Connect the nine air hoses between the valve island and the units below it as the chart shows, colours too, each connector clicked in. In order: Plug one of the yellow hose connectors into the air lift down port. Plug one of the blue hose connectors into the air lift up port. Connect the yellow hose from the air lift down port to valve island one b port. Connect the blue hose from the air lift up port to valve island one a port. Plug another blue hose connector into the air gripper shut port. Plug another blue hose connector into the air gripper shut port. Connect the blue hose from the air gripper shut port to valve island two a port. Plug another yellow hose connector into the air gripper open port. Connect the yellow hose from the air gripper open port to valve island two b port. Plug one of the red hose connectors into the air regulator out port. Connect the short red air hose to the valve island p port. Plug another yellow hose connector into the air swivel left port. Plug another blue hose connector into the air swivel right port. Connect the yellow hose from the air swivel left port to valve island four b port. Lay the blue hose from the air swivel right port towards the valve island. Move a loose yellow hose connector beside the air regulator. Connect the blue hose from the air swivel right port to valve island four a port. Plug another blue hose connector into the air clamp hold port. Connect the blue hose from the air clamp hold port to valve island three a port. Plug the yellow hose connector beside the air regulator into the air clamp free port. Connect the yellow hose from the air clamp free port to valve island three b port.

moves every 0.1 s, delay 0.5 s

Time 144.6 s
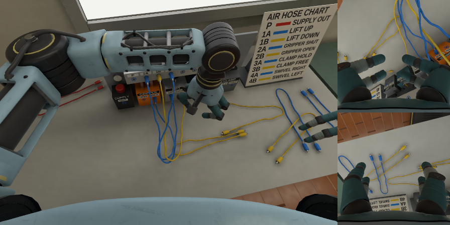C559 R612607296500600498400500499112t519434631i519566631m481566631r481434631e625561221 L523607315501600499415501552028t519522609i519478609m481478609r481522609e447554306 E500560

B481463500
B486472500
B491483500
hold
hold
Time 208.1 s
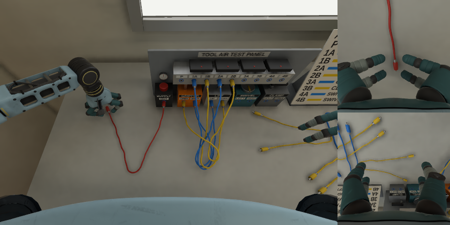C559 R613608296500600498400500499112t519434631i519566631m481566631r481434631e625561222 L437647337502600498407501464029t519522609i519478609m481478609r481522609e392572280 E500560

L503510499500496500500t500495500i500505500m500505500r500495500
L505520500500492499500
L505527500500492499500t500495500
L503526500t500495500i500505500m500505500r500495500
L501522499t500495500i500505500m500505500r500495500
L500516498t500495500i500505500m500505500
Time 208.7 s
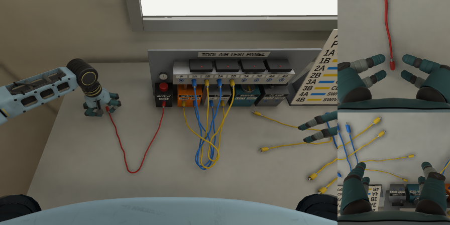C559 R612608296500600498400500499112t519434631i519566631m481566631r481434631e625561222 L435648338501600499407501462029t519522609i519478609m481478609r481522609e391573279 E500560

L500511498t500495500i500505500m500505500r500495500
Lt500495500i500505500m500499501r500501501
L499509498t500496501i500504501
Lt500496501i500504501
L499507498t500496502i500504502
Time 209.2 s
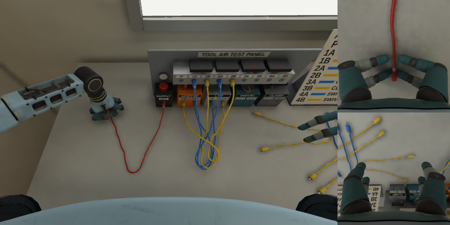C559 R612608296500600498400500499112t519434631i519566631m481566631r481434631e625561222 L437657338502600498410501456013t519514609i519485609m481485608r481515608e394576280 E500560

Lt500496501
L499504498t500499500i500501499m500501500r500499500e500498502
L499500498t500496497i500508495m500508496r500492496
L499494498t500492493i500513490m500514491r500487491
L499486499i500514489m500514491r500486491
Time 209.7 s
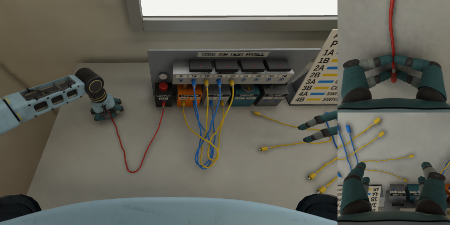C559 R612608297500600498400500499112t519434631i519566631m481566631r481434631e625561223 L436658339502600499410502455000t519507608i519491608m481487607r481514607e394577281 E500560

L499476499i500514489
L499469498t500492493
L499469498m500513490
L500472499
L499481500
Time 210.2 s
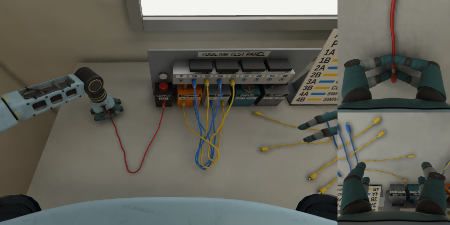C559 R612608296500600498400500499112t519434631i519566631m481566631r481434631e625561222 L437657338502600498410501456000t519506608i519492608m481488607r481512607e394576281 E500560

hold
hold
hold
hold
L500500499
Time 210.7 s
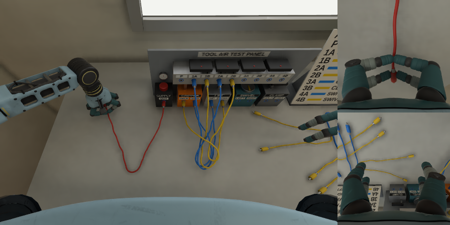C559 R612607296500600498400500499112t519434631i519566631m481566631r481434631e625561222 L436646338502600499410502455000t519506608i519493608m481488607r481512607e392572280 E500560

L502499498
L510493496500502501500
L521485492501505501500
L538477488501508501500
L552473484501511500500
L563470483501513500500
L569468484501513500500e529497528
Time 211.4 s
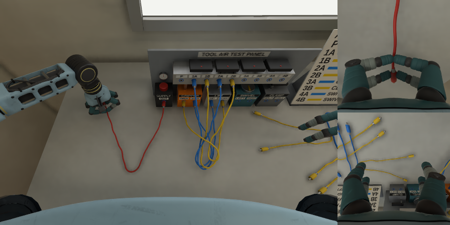C559 R612607296500600498400500499112t519434631i519566631m481566631r481434631e625561222 L437645338502600499410501456000t519506608i519493608m481488607r481512607e391571280 E500560

L571465486501513500500
L572463488501512500500
L572463490500511500500
L572463490500511500500
L573463491501511500500
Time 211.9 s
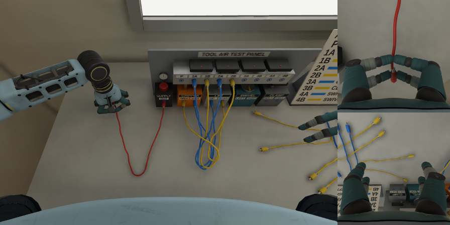C559 R612607296500600498400500499112t519434631i519566631m481566631r481434631e625561222 L451637334501600500406501465000t519506607i519493608m481488607r481512607e395571284 E500560

L573465492501511500500
L571473493502511500500
L566482495502510499500e559488517
L554494498502509499500e550491511
L541502502501507499500e540495506
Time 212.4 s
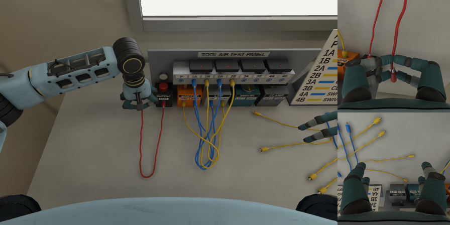C559 R612608296500600498400500499112t519434631i519566631m481566631r481434631e625561222 L478624330501600500402501480000t519506607i519493608m481488607r481511607e410570296 E500560

L525505506501505499500e526500502
L512504509
L504502509
L500500508
hold
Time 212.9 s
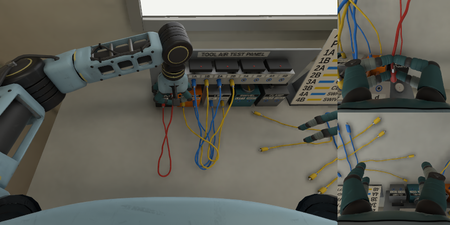C559 R612608296500600498400500499112t519434631i519566631m481566631r481434631e625561222 L504614329500600502400500494000t519506607i519493608m481488607r481511607e432566304 E500560

hold
hold
hold
hold
hold
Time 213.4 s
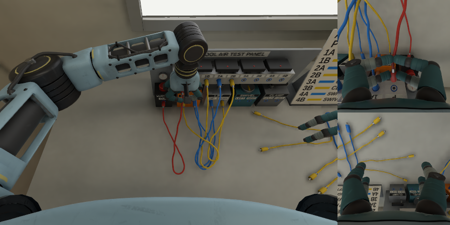C559 R612607296500600498400500499112t519434631i519566631m481566631r481434631e625561222 L511616332501600502400501498000t519506607i519493608m481488607r481511607e439566305 E500560

hold
hold
hold
hold
L498498503
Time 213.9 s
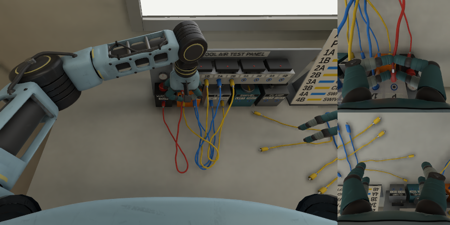C559 R612608296500600498400500499112t519434631i519566631m481566631r481434631e625561222 L511616332501600503400501498000t519506607i519493608m481488607r481511607e439565305 E500560

L497498506
L497498509
L497499511
L498499512
L498499513
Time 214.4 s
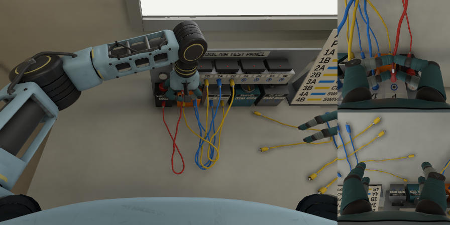C559 R612608296500600498400500499112t519434631i519566631m481566631r481434631e625561222 L511616332501600503400501498000t519506607i519493608m481488607r481511607e439565305 E500560

L498499513
L498499513
L497500512
hold
hold
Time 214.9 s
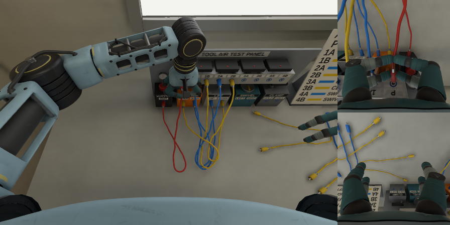C559 R612608296500600498400500499112t519434631i519566631m481566631r481434631e625561222 L510615336501600502400501498000t519506607i519493608m481488607r481511607e440565305 E500560

L498499506
L498499503
L498499500
L498499498
L498499496
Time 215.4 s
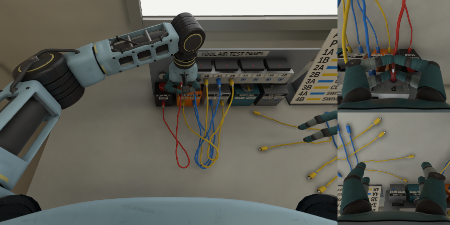C559 R612607297500600498400500499112t519434631i519566631m481566631r481434631e625561223 L510615340501600502400501499000t519506607i519493608m481488607r481511607e441564306 E500560

hold
hold
hold
hold
R498511510500503500500t500505500i500495500m500495500r500505500 L498498497t500494495i500510491m500512492r500489492
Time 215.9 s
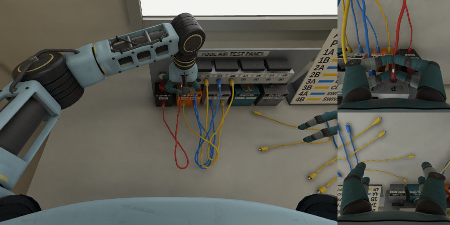C559 R612608296500600498400500499112t519434631i519566631m481566631r481434631e625561223 L510615339501600503400501499000t519506607i519493608m481488607r481511607e441564306 E500560

R496525524500506500500 L497495497t500502499i500501497m500504497r500497497
R495541538500510500500t500505500i500495500r500505500 L494485494t500511501i500489501m500494501r500507501
R495551548500512500500t500504500i500496500m500496500r500504500 L487476490t500515502i500485502m500491501r500511502
R495558553501514500500t500505500i500496500m500496500r500504500 L470471486t500515502i500485502m500490501r500512502
R494561557501515499500i500496500m500496500r500504500 L451473483500501500500t500508501i500491501m500493501r500507501
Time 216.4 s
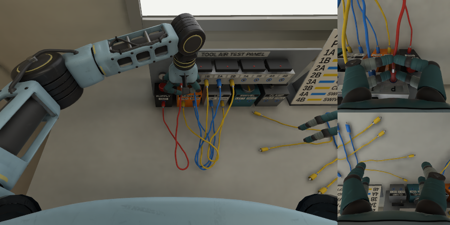C559 R612608296500600498400500499112t519434631i519566631m481566631r481434631e624561221 L510615338501600503400501499000t519506607i519493608m481488607r481511607e440565305 E500560

R494562557502515499500t500504500i500496500m500496500r500504500e491487579 L433480481499501500500m500497500e435495489
R493559554502514499500t500504500i500496500m500496500r500504500 L421488477i500499500
R494553542502511499500t500504500i500496500m500496500r500504500 L415494474t500499500
R494544530t500504500i500496500m500496500r500504500 L413498471
R496529516502504500500t500504500i500496500m500496500r500504500 L413500468498500501500
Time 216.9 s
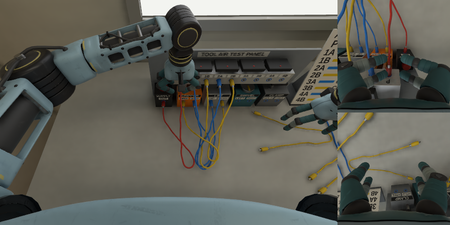C559 R611624312499600497401499512100t519443631i519558631m481559631r481442631e627554237 L505609336501600503400501498025t519521609i519480609m481479609r481521609e437563306 E500560

Rt500504500i500496500m500496500r500504500 L413500466
Rt500504500i500496500m500496500r500504500 L413501466
Rt500504500i500496500m500496500r500504500 L413502467
Rt500505500i500496500m500496500r500504500 L412503467
Rt500504499i500496500m500496500r500504500 L411503467498501501500
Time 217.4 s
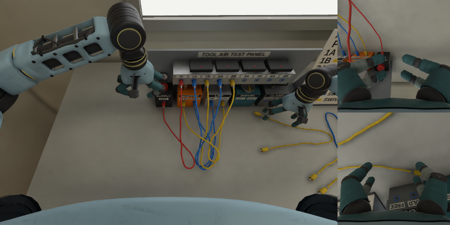C559 R609645329499600496404500527089t519448631i519553631m481553631r481447631e623551263 L477605327502600503400502499028t519522609i519478609m481478609r481522609e410562297 E500560

Rt500505496i500496500m500496500r500504500 L411503466
Rt500505492i500496498m500496498r500504498 L412503465
Rt500505491i500496496m500496496r500504496 L412503466
Rt500505492i500495493m500495493r500505493 L413502466e495467418
R500500500t500505493i500495491m500495491r500505491 L416501468499499501500
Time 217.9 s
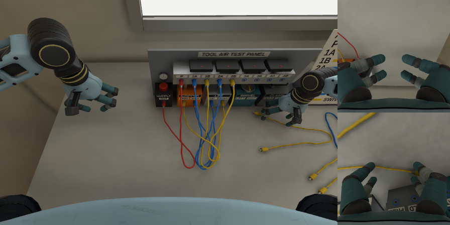C559 R609648331499600498404500528077t519455631i519548631m481548631r481452631e622553267 L444605316502600502400502499028t519522609i519478609m481478609r481522609e384560274 E500560

R500500500t500506493i500495491m500495491r500505491 L421500471499499501500
Rt500506494i500495492m500495492r500505492 L432500476
Rt500506494i500494493m500494493r500506493 L446500481499500501500
Rt500505496i500493494m500493494r500507494 L464501487
Rt500504496i500493494m500493494r500507494
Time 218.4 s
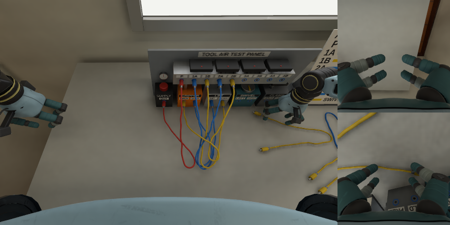C559 R609648331499600498404500528062t519463621i519541627m481541627r481459627e622553267 L411607304502600501400502500028t519522609i519478609m481478609r481522609e373547240 E500560

Rt500503497i500494495m500494495r500506495
Rt500503498i500496496m500495496r500505496
Rt500503498i500497497m500497497r500503497
Rt500504499i500497497m500497497r500503497
Rt500504500i500497498m500497498r500503498
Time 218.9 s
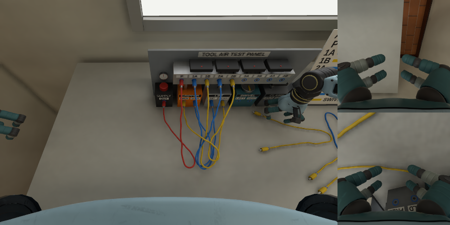C559 R609648331499600498404500528044t519472612i519532616m481532616r481468616e622553268 L389607296502600500400502500028t519522609i519478609m481478609r481522609e376540221 E500560

Rt500505500i500497498m500497498r500503498
Rt500505500i500496499m500496499r500504499
R501500499t500505499i500496499m500496499r500504499
Rt500505500i500495500m500495500r500505500
Rt500505500i500495500m500495500r500505500
Rt500505500i500495500m500495500r500505500
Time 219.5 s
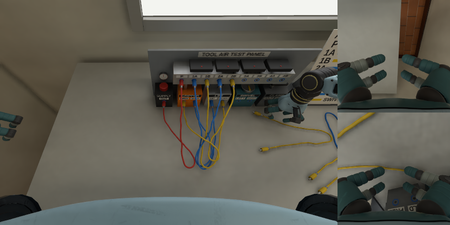C559 R609648331499600498404500528032t519478609i519526610m481526610r481474610e622553268 L387607295501600500400501500028t519522609i519478609m481478609r481522609e376540221 E500560

Rt500505500i500495500m500495500r500505500 L500499499
Rt500504500i500495500m500495500r500505500
Rt500503500i500495500m500495500r500505500
Ri500495500m500495500r500505500
Ri500495500m500495500r500505500
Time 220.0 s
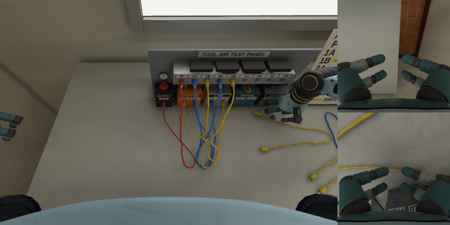C559 R609648331499600498404500528019t519485609i519520609m481520609r481480609e622553268 L387607295501600500400501500028t519522609i519478609m481478609r481522609e376540221 E500560

Rt500502499i500498498m500498498r500502498
R500505500t500501500i500499500m500499500r500501500
R499514500t500499500i500498500m500498500r500502500
R499521500t500499501
R499523500
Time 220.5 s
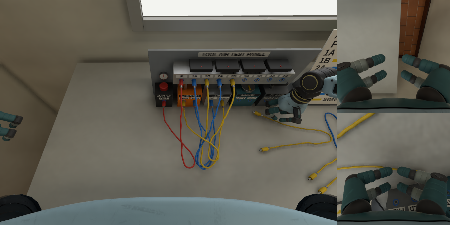C559 R609648331499600498404500528007t519491609i519513609m481513609r481487609e622553268 L387607295501600500400501500028t519522609i519478609m481478609r481522609e376540221 E500560

R500521499
R499517498
R499511494
R498506488
R498503479
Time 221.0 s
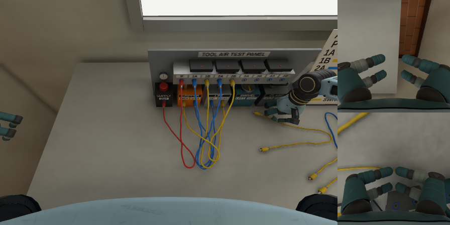C559 R609651331499600498404500528003t519491609i519510609m481510609r481490609e621554269 L387607296501600500400501500028t519522609i519478609m481478609r481522609e376540221 E500560

R498502471
R498502464m500501501r500499501
R497502461500500500500i500501501
R497502461
R496502465t500498501
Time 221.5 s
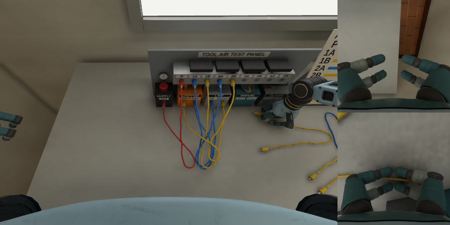C559 R609657330499600498404500528002t519491609i519509609m481509609r481491609e620556271 L387607295501600500400501500028t519522609i519478609m481478609r481522609e376540221 E500560

R497502473r500498501
R498502483
hold
Ri500501502m500501502r500499502
hold
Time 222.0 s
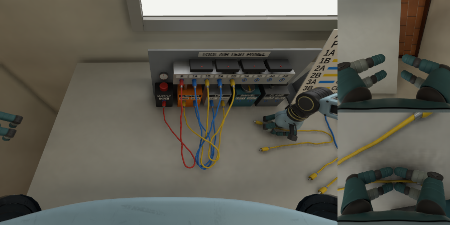C559 R608657319500600498404500528001t519492609i519509608m481509608r481491608e625555261 L387607296501600500400501500028t519522609i519478609m481478609r481522609e376540221 E500560

Rt500499502m500502502r500499502
R501502497t500497502i500503502m500503502r500497502
R501501497t500486501i500516501m500516501r500484501
R501500498t500484500i500519500m500519500r500482500
R501492498500499500500t500483500i500519500m500519500r500481500
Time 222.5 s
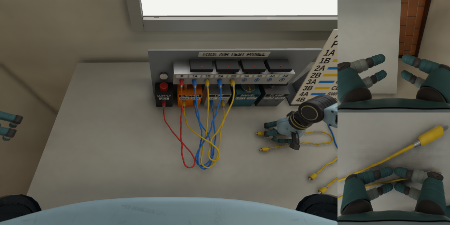C559 R607657313500600498404500528002t519491609i519509609m481509609r481491609e626555256 L387607296501600500400501500028t519522609i519478609m481478609r481522609e376540221 E500560

R501481497500498500500t500489499i500514499m500514499r500487499
R500469498500492500500t500497500i500503500m500504500r500496500
R498460500500485500500t500502500i500498500m500499500r500502500
R496461502500476500500t500502500i500497500m500498500r500502500
R494468503499468500500t500503500m500497500r500503500
R493478502499463500500
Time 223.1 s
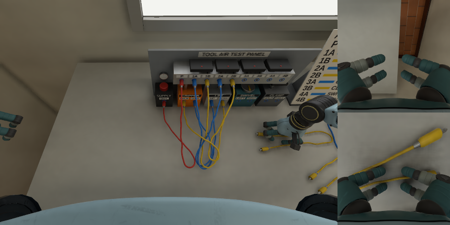C559 R607657312499600498404500528031t519476609i519524609m481524609r481476609e626555255 L387607296501600500400501500028t519522609i519478609m481478609r481522609e376540221 E500560

R492488501499460500500
R492494500499459500500
R491499499500459500500
R491502498500459500500
R491503498500459500500
